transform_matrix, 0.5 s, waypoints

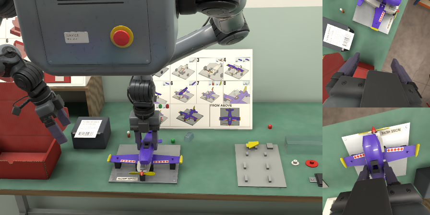R 269 -28 885, 0 -1 -100, 0 100 -1, 43. L 207 225 983, 6 -34 -94, -99 -17 0, 94. Base. Camera -936 -234 1737, 86 11 -50, 9 -99 -5
right matrix: -1.000 0.000 0.001 0.269 0.000 1.000 -0.008 -0.028 -0.001 -0.008 -1.000 0.885; gripper: 0.043
left matrix: 0.159 -0.985 0.059 0.207 -0.927 -0.170 -0.335 0.225 0.341 -0.001 -0.940 0.983; gripper: 0.094
base: 0.000 0.000 0.000

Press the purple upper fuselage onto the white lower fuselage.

right matrix: -1.000 0.000 0.003 0.269 0.000 1.000 -0.005 -0.018 -0.003 -0.005 -1.000 0.870; gripper: 0.027
left matrix: 0.162 -0.985 0.062 0.207 -0.926 -0.173 -0.335 0.224 0.341 -0.003 -0.940 0.983
